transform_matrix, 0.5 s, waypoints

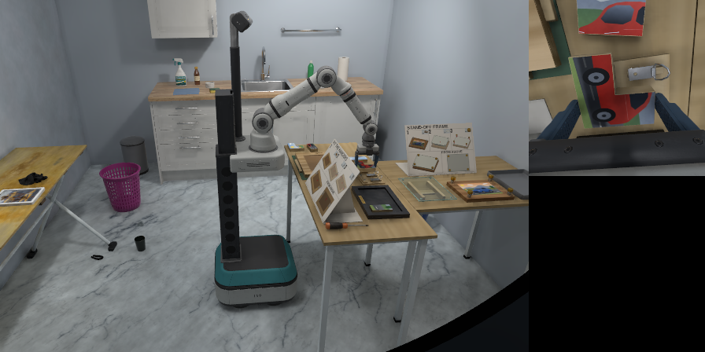R 633 -87 893, 0 0 -100, 100 -5 0, 99. Base. Camera -129 -2016 1802, 9 89 -44, 100 -10 0
matrix: 0.047 0.999 0.001 0.633 0.999 -0.047 0.005 -0.087 0.005 0.000 -1.000 0.893; gripper: 0.099
base: 0.000 0.000 0.000

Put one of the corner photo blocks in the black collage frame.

matrix: 0.038 0.999 0.000 0.608 0.999 -0.038 -0.003 -0.280 -0.003 0.000 -1.000 0.895; gripper: 0.089
